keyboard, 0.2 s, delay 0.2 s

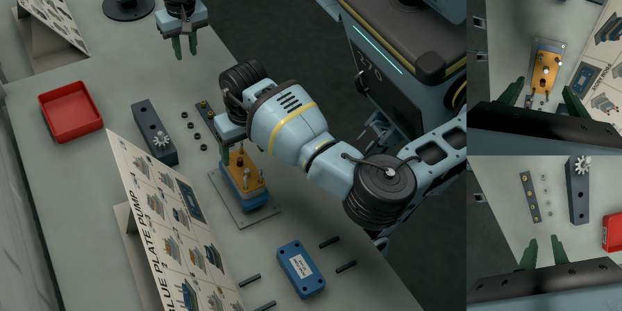R -125 788 931, 0 100 0, -89 0 -45, 28. L 12 835 655, 0 100 0, -89 0 -45, 76. Base. Camera 992, -1 79 61, 100 1 0

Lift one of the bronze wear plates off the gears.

L> d1 f8 w1
